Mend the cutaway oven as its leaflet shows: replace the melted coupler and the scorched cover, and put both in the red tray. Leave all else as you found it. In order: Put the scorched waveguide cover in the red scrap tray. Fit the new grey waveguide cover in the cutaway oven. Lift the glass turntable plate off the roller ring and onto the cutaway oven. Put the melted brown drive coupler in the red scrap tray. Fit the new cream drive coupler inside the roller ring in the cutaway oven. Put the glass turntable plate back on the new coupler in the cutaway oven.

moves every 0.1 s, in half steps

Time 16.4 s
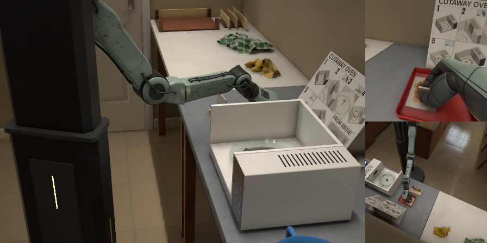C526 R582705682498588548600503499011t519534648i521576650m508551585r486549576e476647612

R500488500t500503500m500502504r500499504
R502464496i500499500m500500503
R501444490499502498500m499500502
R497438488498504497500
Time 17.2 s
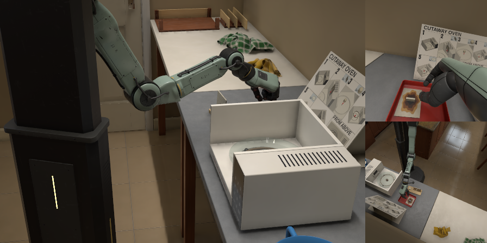C526 R583683670515590540598490486009t519536648i521576650m507552589r486549579e469652609

R498440436486522481500
R497438438486522481500
R496452455488518484500
R497478480
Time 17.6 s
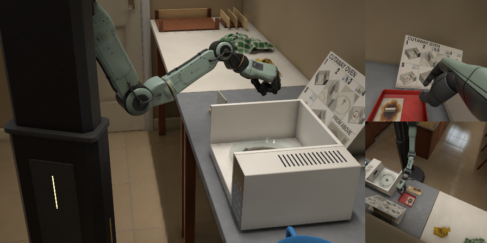C526 R583672658531590529593476473009t519536648i521576650m507552589r486549579e463655607

hold
hold
hold
B502500502
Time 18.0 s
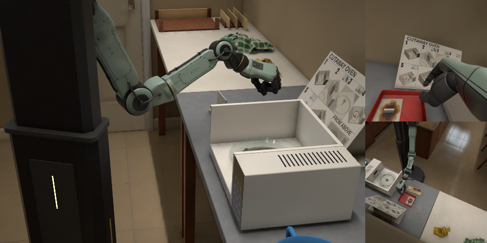C526 R583672658531591528593476474009t519536648i521576650m507552589r486549579e463655607

B508500508
B516500517
B525501526
R500504507 B533501534
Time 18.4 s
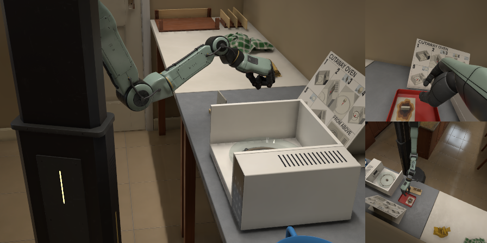C526 R579671676529590531595476480009t519536648i521576650m507552589r486549579e462655615

B541501540
R498500504 B547502547
B552503554
R498500504 B556503557
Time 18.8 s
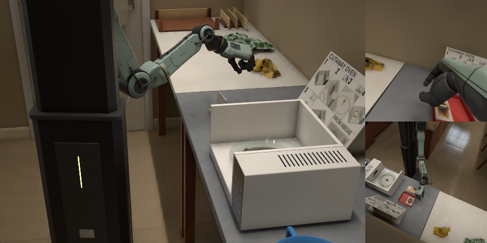C526 R564672720524591535597476494009t519536648i521576650m507552589r486549579e459655640

B558503559
B560503561
B561504562
B560504561
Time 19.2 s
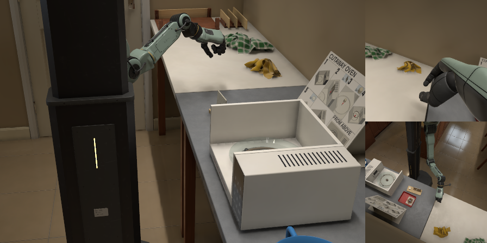C526 R536672771517591539596476513009t519536648i521576650m507552589r486549579e449655672

B557503558
B554503553
B550503551
B543502544
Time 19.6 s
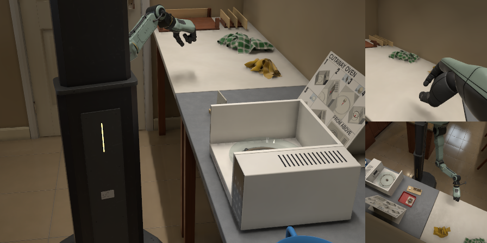C526 R505672810511591541593476529009t519536648i521576650m507552589r486549579e434655698

B537502537
B530501530
R502498496 B522501521
R504498495 B513501513
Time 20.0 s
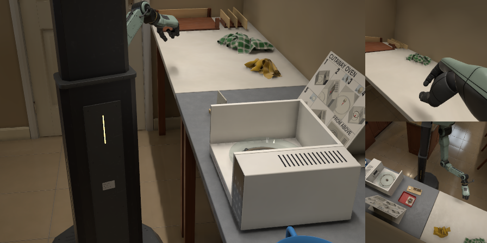C526 R488672826508591541590476536009t519536648i521575650m507552589r486549579e424655712

B505501505
B504501496
R502498496 B509501487
B516500476
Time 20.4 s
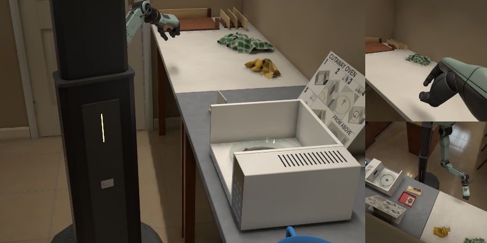C526 R490671828508590542591476534009t519536648i521575650m507552589r486549579e424655715

R499504506 B522500465
R502504503 B527500456
B532499448
B536498440
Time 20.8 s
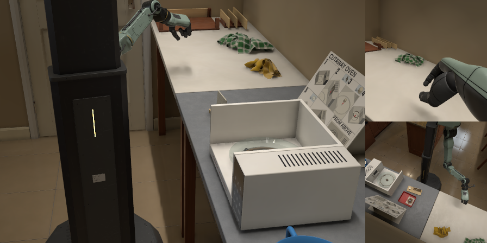C526 R507672829514591540594476522009t519536648i521575650m507552589r486549579e426655724

B538498437
R501500502 B541498435
B543497432
B542497431
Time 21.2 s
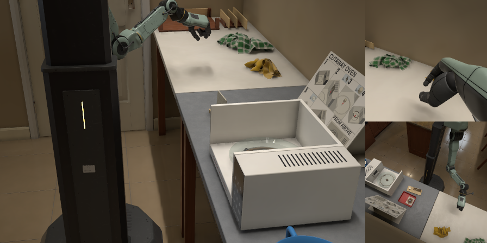C526 R532672825521591537597476503009t519536648i521575650m507552589r486549579e432655738

B541497435
B540497439
B537497443
B532498450
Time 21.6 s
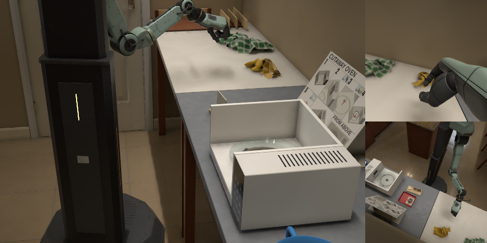C526 R554672817527591532596476486009t519536648i521575650m507552589r486549579e441655750

B528498458
R499498498 B523498466
B517499476
R498500501 B510499486
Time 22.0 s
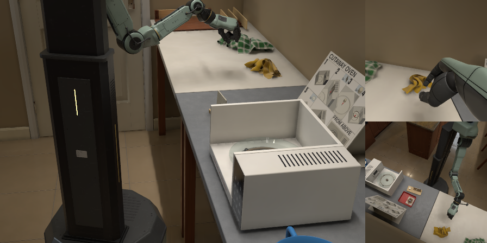C526 R566672812530591529594476477009t519536648i521575650m507552589r486549579e447655756

R497498502
hold
hold
hold
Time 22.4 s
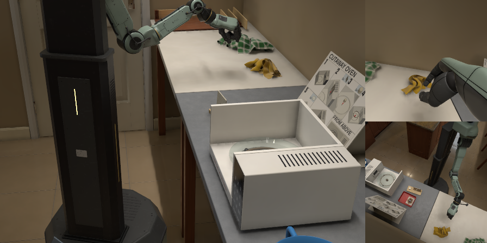C526 R566671812531591529594476476009t519536648i521575650m507552589r486549579e447655757

hold
R500504458494510509500 B500500500
R499506411487522517500
R498510398486526523500
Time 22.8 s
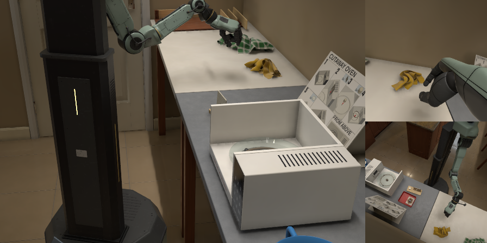C526 R565673800525594521593482468009t519536648i521575650m507552589r486549579e448654756

R498514402484526524500
R499512407483526522500
R496510406483526522500
R497510403484526524500
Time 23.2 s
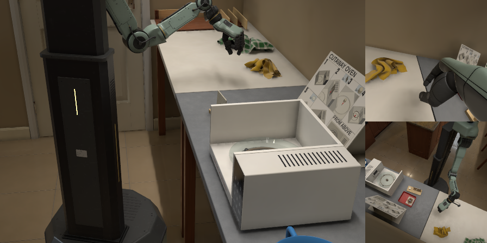C526 R564676778512599507587493452009t519536648i521575650m507552589r486549579e453653754

R495510400484526524500
R492512399482526525500
R492512399483526522500
R496510402483526522500
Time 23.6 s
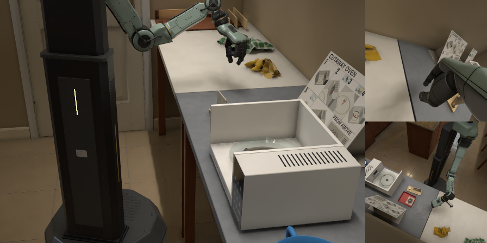C526 R562679755495600495577501436009t519536648i521575650m507552589r486549579e460650752

R498506402484524524500
R499506400484526524500
R496508399484526524500
R491508398484526524500
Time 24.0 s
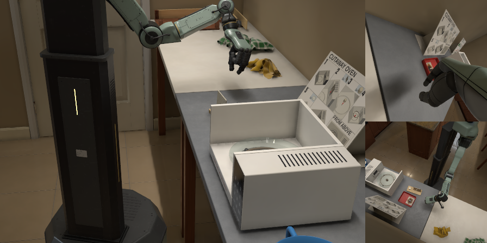C526 R560680732475596487562506422009t519536648i521575650m507552589r486549579e469645748

R485510396483526522500
R485510399485524521500
R485510399485524521500
R484508397485524521500
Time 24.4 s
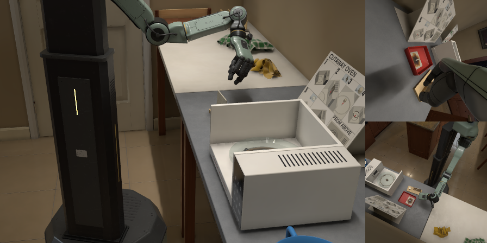C526 R556682712459590484547505412009t519536648i521575650m507552589r486549579e477640742

R482506398485524521500
R483504405487522520500
R485502411487520517500
R488500423488516515500
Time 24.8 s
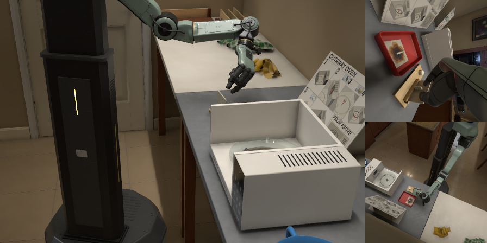C526 R551683688442580484529502404009t519536648i521575650m507552589r486549579e486632734

R490500438490512511500
R495498465494508506500
R499498491
hold
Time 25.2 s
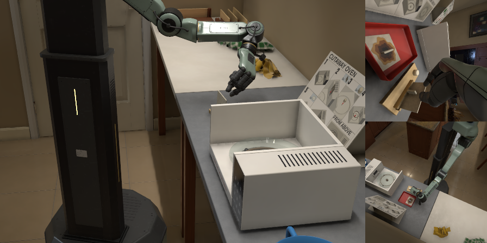C526 R550682682437576485524500403009t519536648i521575650m507552589r486549579e491627730

hold
R493516500
R486530497
R485536498
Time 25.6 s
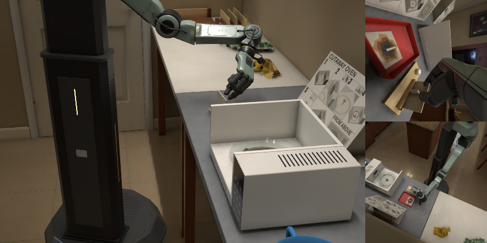C526 R549687682438576484524500403009t519536648i521575650m507552589r486549579e489628730

R486532499
R488528500
R490524499
R492518498
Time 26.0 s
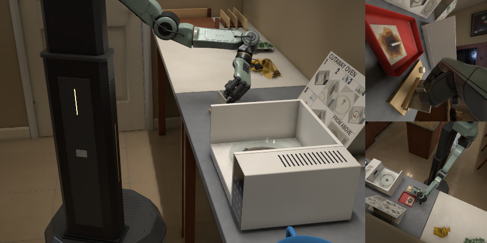C526 R546693682438577484524500403009t519536648i521575650m507552589r486549579e487631730

R492514498
R494512499
R494510499
R496504500
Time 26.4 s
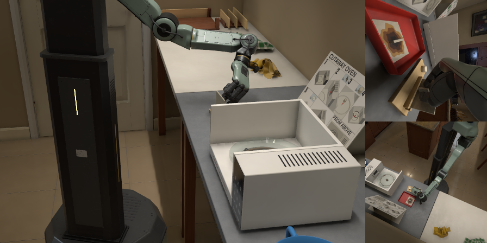C526 R545695681438577484524500403009t519536648i521575650m507552589r486549579e486632729

hold
hold
Ri500497500
Rt500504500i500494500
hold
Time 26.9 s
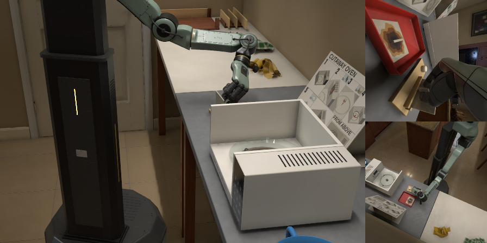C526 R545695681438577484524500403007t519537648i521573651m507552589r486549579e486632730

Ri501494500
Rt500503501i501494500
Rt500503501i501494500
Rt500504500i501494499
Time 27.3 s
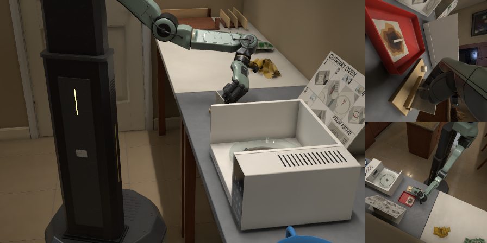C526 R545695681438577484524500403000t519541649i522567651m507552589r486549579e486632730

Rt500506499i500499499
Rt500503499i500497499
Rt501512496i502488496m501500498r500500499
R500498500t502520493i504477492m501500496r500500496
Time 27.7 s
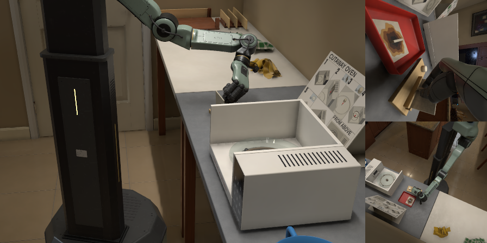C526 R545695681438577484524500403000t519544649i522565651m508552589r486549579e486632730

R500486500t503526489i505472487
R502474499m500500496r500500496
R502468499t503527490m500500496r500500497
R499466498i504473488m500500496r500500497
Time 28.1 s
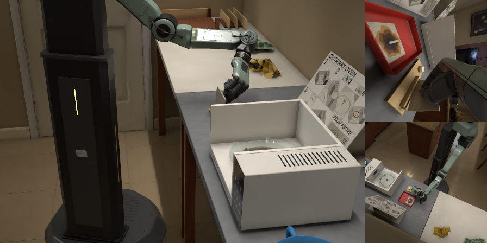C526 R545690681438577484524500403000t519545648i523563650m508552584r486549574e485633730

R497466499t504525490m500500496r500501497
R500468500
R500478500i504472487m500500496r500501497
hold
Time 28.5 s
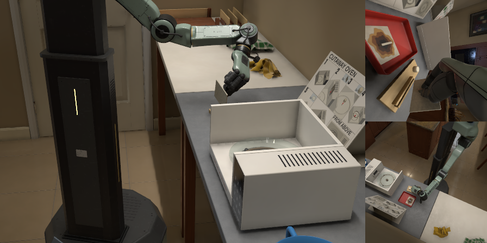C526 R545684681438577484524500403000t518546648i523563651m508552579r486550571e484633730

Rt506525490m500501497r500501497
hold
R500498504500498500500
R499486536498484501500i504473487m500501499r500501499
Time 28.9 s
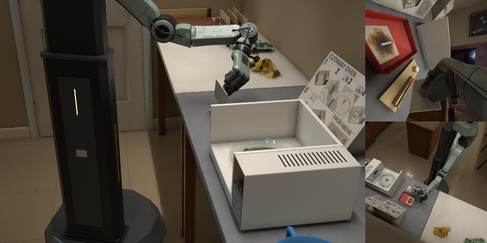C526 R545684681438577484524500403000t518545648i523563651m508553577r486551568e484634730

R495472569498470504500
R488472583496464505500
R484476585499462506500
R482482582499462506500
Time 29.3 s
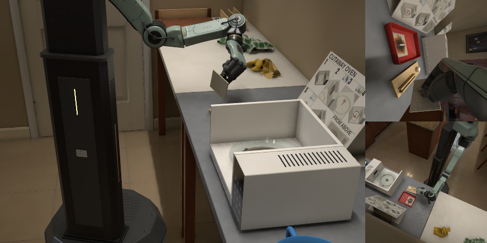C526 R543678697443575467549499413000t518545648i523563650m508554576r486551567e473643739

R483486579499464506500
R482490577499464506500
R482492574499464506500t508525490
R478494575500464504500
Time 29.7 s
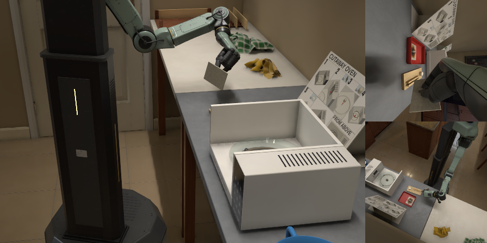C526 R540675714452573451572500430000t518545648i523563650m508554576r486551567e461650747

R475496574500464504500
R476496571500464504500
R476498571500464504500
R476498571500464504500
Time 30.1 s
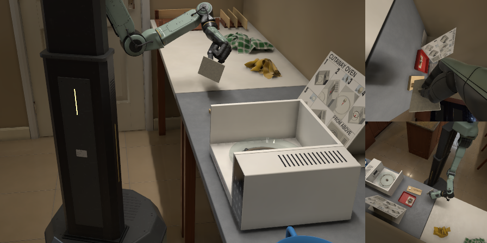C526 R536674730466571439588502453000t518545648i523563650m508554576r486551567e449655750

R475498570499464503500
R473498566501464502500
R472498565502464503500
R472500565500464504500
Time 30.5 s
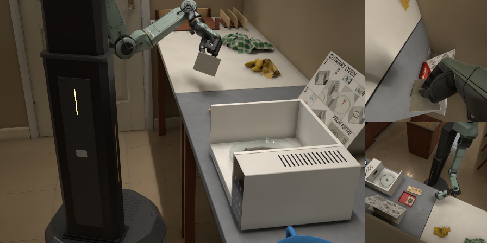C526 R531674745484571431598504480000t518545648i523563650m508554576r486551567e438659750

R473500566500464504500
R474500568500464504500
R474498568501464502500
R471498567502464503500
